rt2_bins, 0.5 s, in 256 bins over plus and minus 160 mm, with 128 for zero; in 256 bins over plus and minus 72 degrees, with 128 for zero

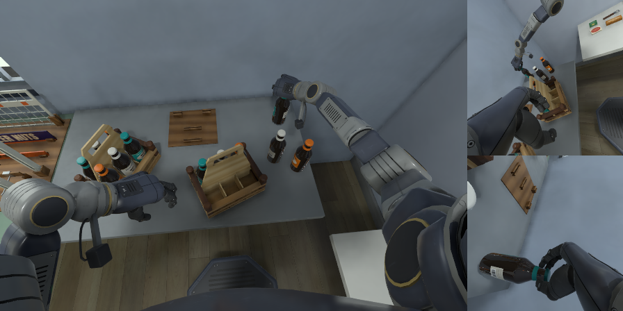R 727 -270 208, 62 -33 -71, 47 88 0, 20, tips 16 28 124, 24 64 126, 7 62 125, -10 42 57, -22 42 51. L 273 152 333, -1 0 -100, -53 85 0, 42, tips 15 -18 124, 24 -75 125, 6 -75 125, -10 -41 66, -21 -40 60. Base. Head -6 60. Camera 101 -7 855, 49 -5 -87, -10 -99 0

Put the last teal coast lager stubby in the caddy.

0 122 133 143 128 128 128 241 128 128 128 128 128 128 128 128 128 128 129 127 128 128 128 128 128 128 128 128 128 143 128 128 128 128 128 128 128 128 128 128 128 128 128 128 128 128 128 128 128 128
